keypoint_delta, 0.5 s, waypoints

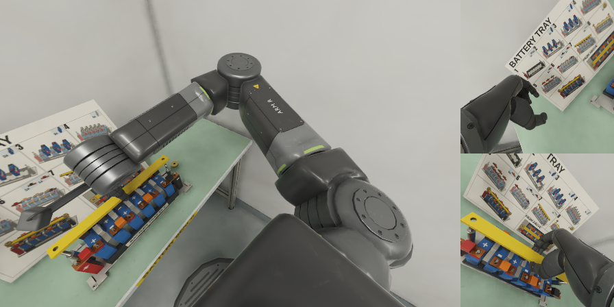R -274 391 197, 1 100 3, -84 0 55, 20, tips 15 30 124, 24 65 125, 7 65 125, -10 43 56, -22 42 51. L -513 318 13, 1 100 0, 64 -1 -77, 24, tips 15 -19 124, 15 -74 125, 6 -43 74, -10 -40 66, -21 -39 59. Base. Head -42 45. Camera 531, 3 74 67, 100 -5 0

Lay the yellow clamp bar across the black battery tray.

R503505496491499512516499495t503525491i498487496m499487495r500500500l501499501 L500500500497500504503500497t500499500i500500500m500500500r500500499l500500500 B500500500 E501500
